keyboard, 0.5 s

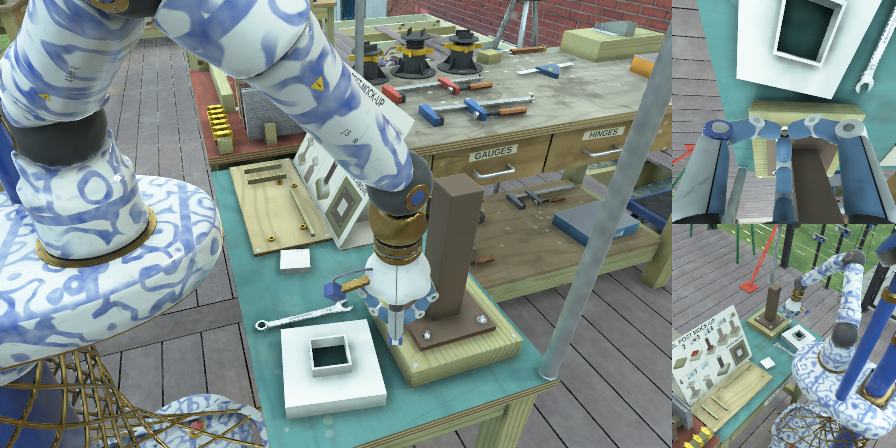R 80 502 459, 6 100 8, 14 -9 99, 10, tips 0 -12 133, 12 7 133, -11 6 133. Base. Camera 1349, -1 57 82, 100 2 0

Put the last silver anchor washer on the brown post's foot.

> d42 f9 w13 k1 q6 x10
